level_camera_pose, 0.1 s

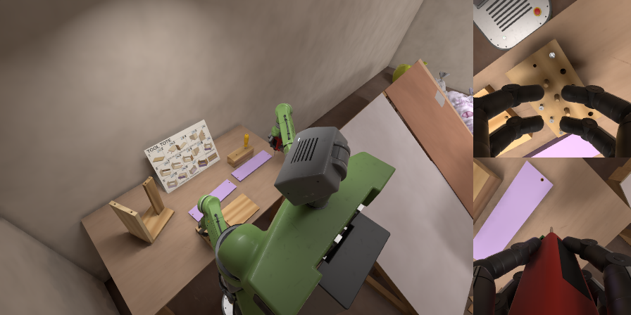R 275 931 971, 2 100 3, 100 -2 -7, 21, tips 19 -18 145, 18 19 146, -18 16 145, -18 -16 145. L -85 1064 478, 0 100 1, -99 1 -16, 16, tips 19 16 130, 18 -16 131, -18 -16 131, -18 16 130. Base. Camera 1158, 3 74 68, 100 -3 0
R569733493502600503600498493021t500500500i500500500m500500500r500500500 L479766369500600501401501484016t500500500i500500500m500500500r500500500 B500500500

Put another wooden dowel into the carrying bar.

R569733493502600504600498493006t497534480i508451466m507452460r508548461 L481771365500600500400500499015m500499500r500500501
